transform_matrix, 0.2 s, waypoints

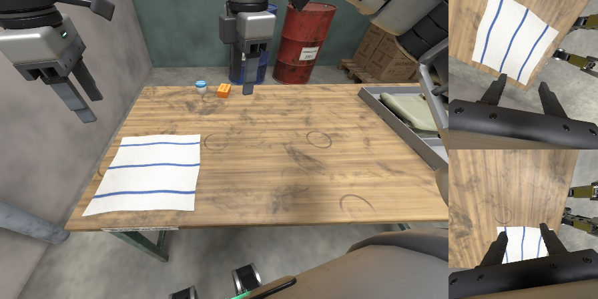R 440 -164 293, 0 0 -100, -100 0 0, 60. L 440 130 292, 0 0 -100, -100 0 0, 59. Base. Head -17 49. Camera 115 -24 468, 63 -20 -75, -30 -95 0
right matrix: 0.003 -1.000 0.001 0.440 -1.000 -0.003 0.003 -0.164 -0.003 -0.001 -1.000 0.293; gripper: 0.060
left matrix: 0.000 -1.000 0.002 0.440 -1.000 0.000 0.001 0.130 -0.001 -0.002 -1.000 0.292; gripper: 0.059
base: 0.000 0.000 0.000
head: -0.302 0.850

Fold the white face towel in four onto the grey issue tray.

right matrix: 0.003 -1.000 0.001 0.440 -1.000 -0.003 0.001 -0.163 -0.001 -0.001 -1.000 0.293
left matrix: 0.001 -1.000 0.003 0.440 -1.000 -0.001 0.000 0.131 0.000 -0.003 -1.000 0.292
base: 0.002 0.000 -0.035
